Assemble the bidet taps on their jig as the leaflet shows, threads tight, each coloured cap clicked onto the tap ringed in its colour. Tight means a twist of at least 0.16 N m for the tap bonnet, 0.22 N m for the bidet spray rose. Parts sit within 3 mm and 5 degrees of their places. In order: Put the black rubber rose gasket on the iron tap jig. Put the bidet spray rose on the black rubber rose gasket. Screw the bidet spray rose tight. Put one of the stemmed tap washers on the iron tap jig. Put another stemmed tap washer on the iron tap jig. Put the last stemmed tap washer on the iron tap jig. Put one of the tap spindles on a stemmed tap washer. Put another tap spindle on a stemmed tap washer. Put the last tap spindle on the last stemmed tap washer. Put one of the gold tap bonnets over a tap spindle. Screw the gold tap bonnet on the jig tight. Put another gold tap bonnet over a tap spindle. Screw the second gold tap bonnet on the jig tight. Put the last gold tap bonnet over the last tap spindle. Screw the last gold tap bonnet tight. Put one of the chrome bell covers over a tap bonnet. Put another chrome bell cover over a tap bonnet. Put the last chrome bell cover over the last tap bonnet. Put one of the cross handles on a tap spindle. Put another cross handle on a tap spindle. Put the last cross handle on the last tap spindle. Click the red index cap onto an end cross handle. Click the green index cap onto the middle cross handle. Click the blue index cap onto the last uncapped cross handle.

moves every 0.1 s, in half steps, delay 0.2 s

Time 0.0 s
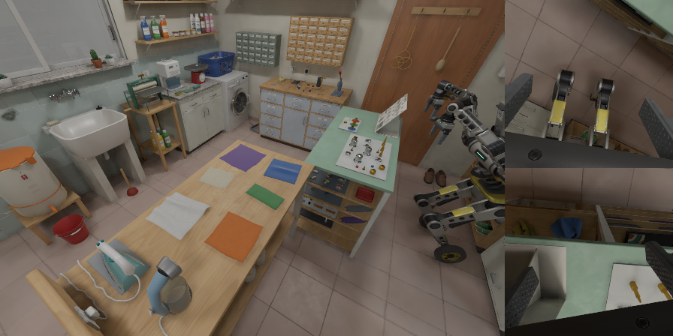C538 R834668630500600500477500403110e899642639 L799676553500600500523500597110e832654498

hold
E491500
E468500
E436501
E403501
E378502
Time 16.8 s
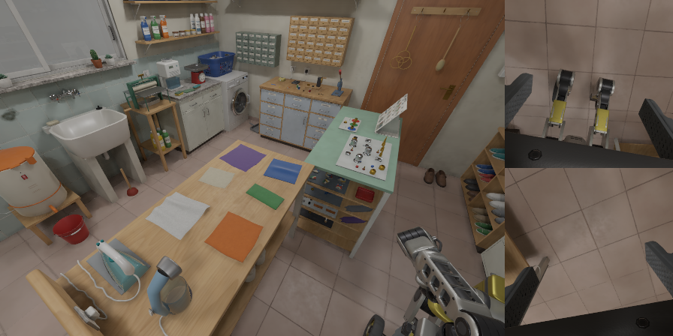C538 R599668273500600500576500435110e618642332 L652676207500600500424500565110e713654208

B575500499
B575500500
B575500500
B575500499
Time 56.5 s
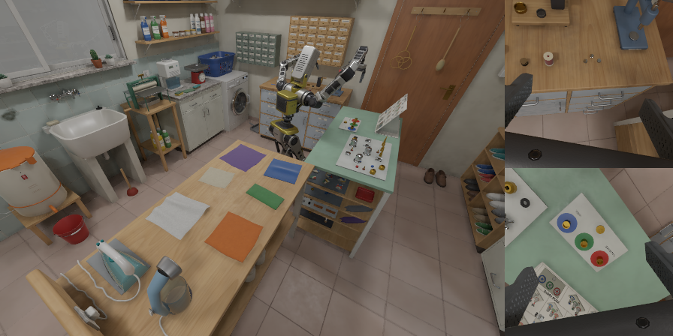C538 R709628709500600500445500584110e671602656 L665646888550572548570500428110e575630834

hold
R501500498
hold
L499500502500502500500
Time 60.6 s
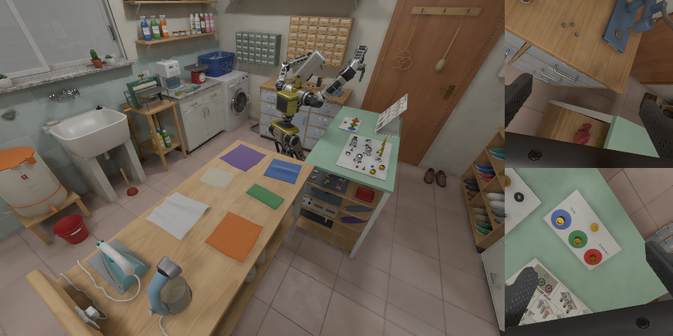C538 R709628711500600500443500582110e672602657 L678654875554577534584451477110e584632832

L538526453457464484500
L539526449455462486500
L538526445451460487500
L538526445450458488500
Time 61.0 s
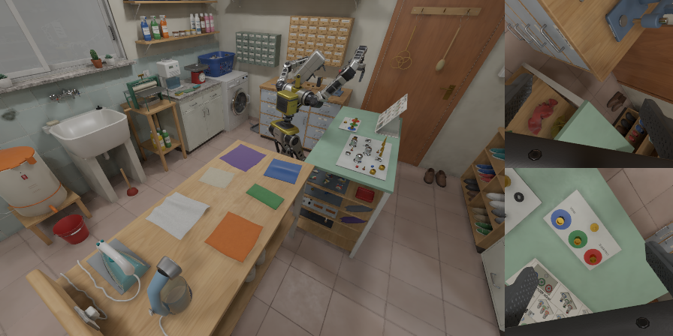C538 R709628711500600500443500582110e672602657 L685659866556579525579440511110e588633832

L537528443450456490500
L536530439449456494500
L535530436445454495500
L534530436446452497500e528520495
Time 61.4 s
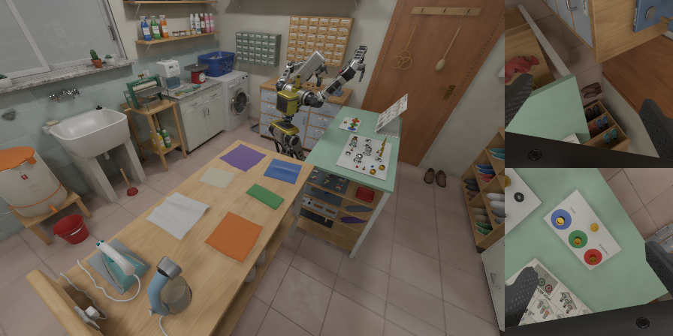C538 R709628711500600500443500582110e672602657 L693665854557581513563447556110e594635830

L531530435445454501500
L531530433443452504500
L530528431444450506500
L526528430444452508500
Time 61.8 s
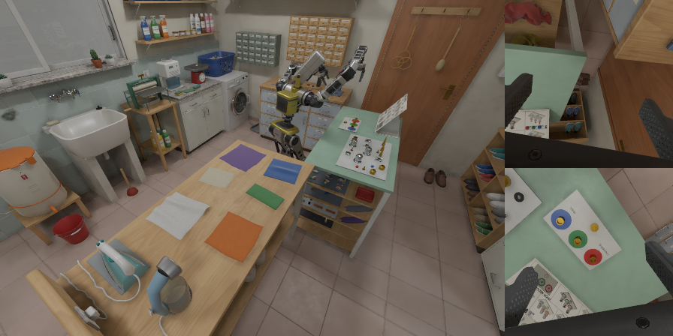C538 R709628711500600500443500582110e672602657 L701672839556583498536477590110e600638829

L524528430445452512500e525522492
L524526430446452514500
L522526431445452518500
L517524430445452520500
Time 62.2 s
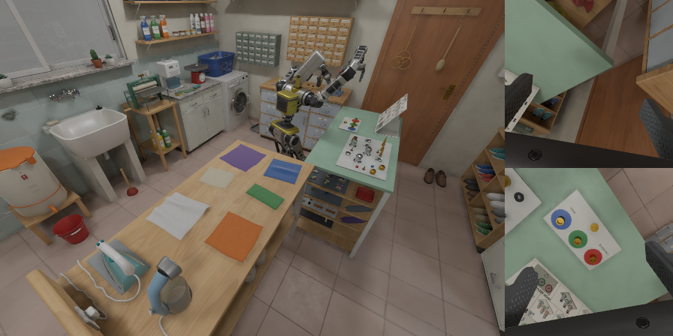C538 R709628711500600500443500582110e672602656 L708679822554582482495525597110e607643826

L516522432448454521500e522522488
L514522433451456525500e522524488
L512520433451456527500e522520488
L511518435453458526500e520518489
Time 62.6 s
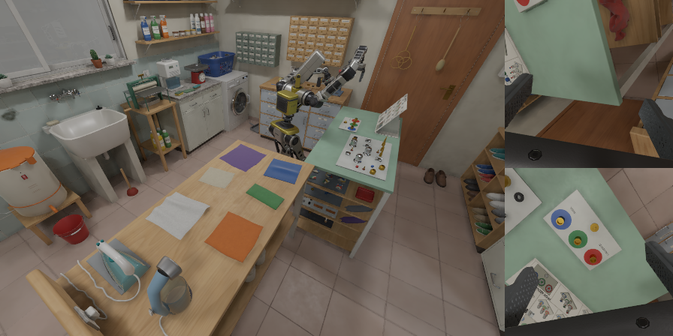C538 R709628711500600500443500582110e672602656 L712684807550580467458556571110e613647823

L507518438455460528500e520520489
L508514440458462529500e519518487
L506514441460466531500e519518485
L505512445462466530500
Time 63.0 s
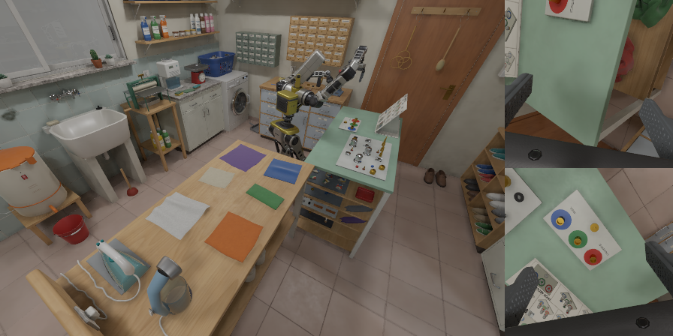C538 R709628711500600500443500582110e672602656 L714687795546577456431563537110e616650821

L503510448464468530500
L502510452466472529500
L501508454468474529500e514516488
L500506459472476528500e510520491
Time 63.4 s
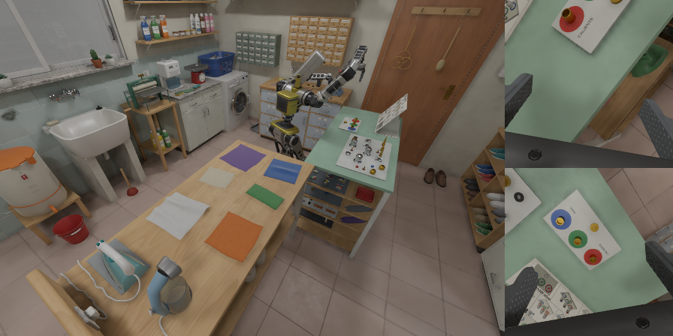C538 R709628711500600500443500582110e672602656 L715690781541572444412547496110e621654818

L501506461475478525500
L500504465477480524500
L499506469479484522500
L500502473482486519500
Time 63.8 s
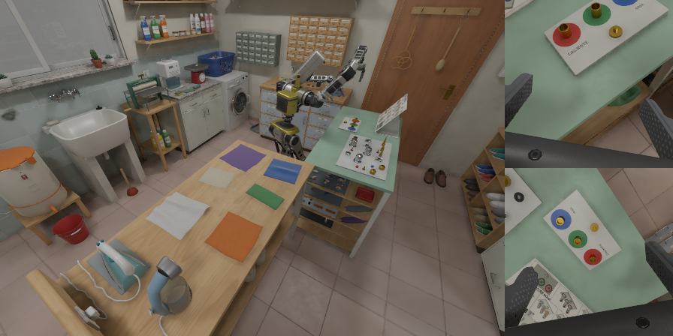C538 R709628711500600500443500582110e672602656 L715692772538568437408525471110e623657816

L500502477486488518500
L500502482487490516500e505512495
Re500502502 L499502486490492511500
L500502490494494508500
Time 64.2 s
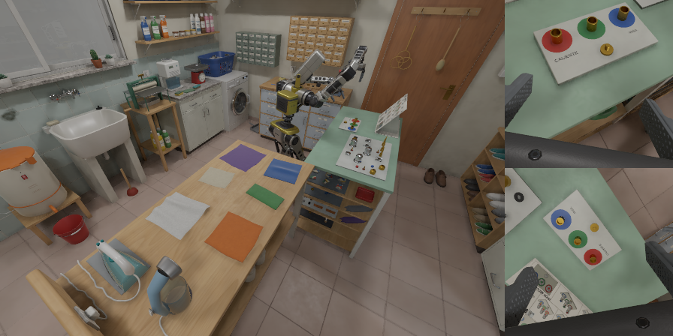C538 R709628711500600500443500582110e672601656 L715692766535565432409507460110e624659814

L500502494495496505500
L501498496
L500500498
hold
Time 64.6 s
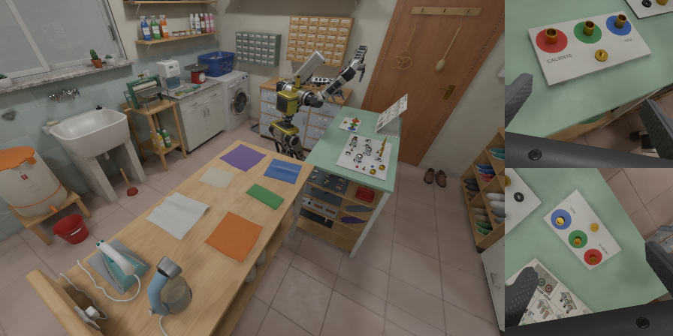C538 R709628711500600500443500582110e672602657 L715693764534563430410500456110e624660814

hold
L501512496
L503526489
L505544478
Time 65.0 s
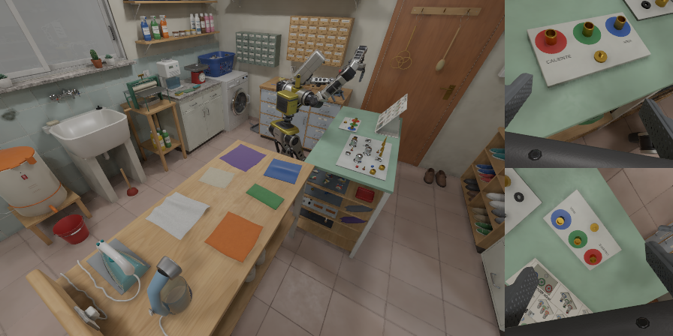C538 R709628711500600500443500582110e672602657 L715693764534563430410500456110e625660814

L506558474
L505562472
L506558474
L505544480
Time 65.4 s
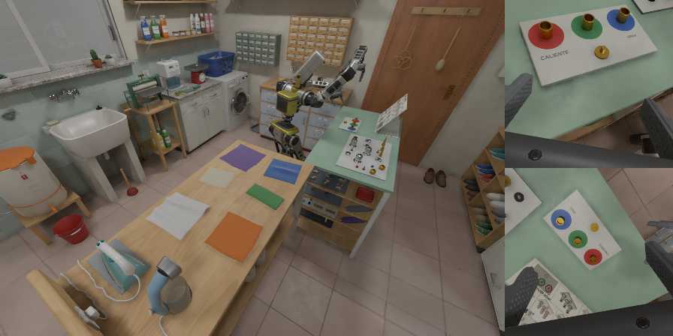C538 R709628711500600500443500582110e672602656 L716705758534563430410500456110e626667811

L503526489
hold
L500502500
hold
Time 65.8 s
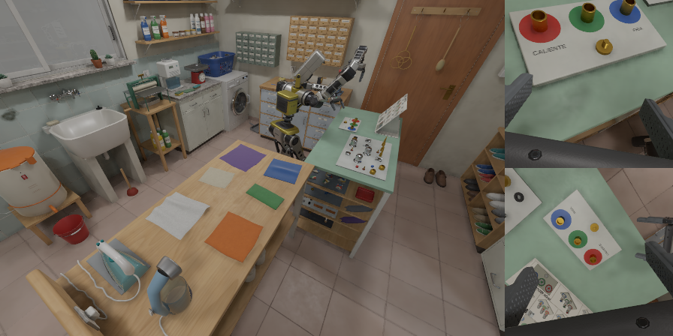C538 R709628711500600500443500582110e672602656 L717711755534563430410500456110e628670809

hold
R500506494500502500500
R502514485500506500494e508512482
R507528471500512500500
R510542458500518500487
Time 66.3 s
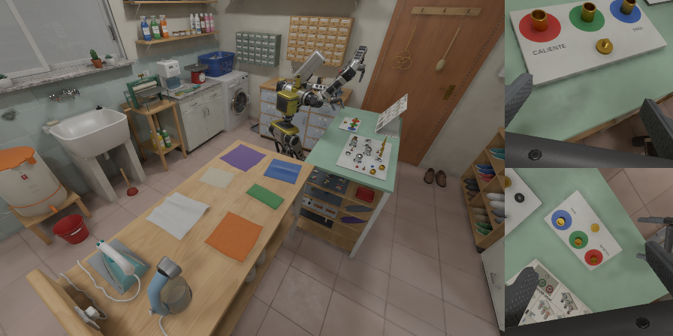C538 R709630709500600500445500584110e672603655 L717711755534563430410500456110e627670809

R512552448500522500500
R512558441500524500494
R511562437500526500500
R509562438500528500493
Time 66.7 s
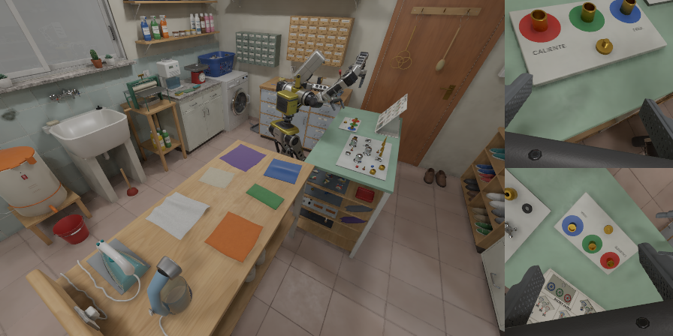C538 R712641699500600500459500591091e673610643 L717711755534563430410500456110e627670809

R509562436500528500500
R511562435500528500493
R511564437500526500500
R514564439498526500493e490546453
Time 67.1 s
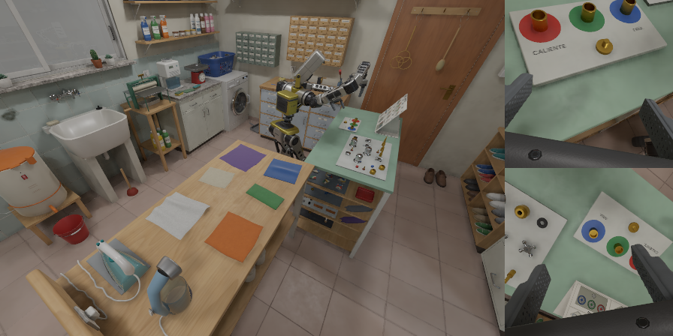C538 R714653686500600500477500597077e673617632 L717711755534563430410500456110e627670809

R514564441498528500500e482534459
R514564441500530500495e480538462
R515568443500528500500e481538466
R515570445498526500500e480532470
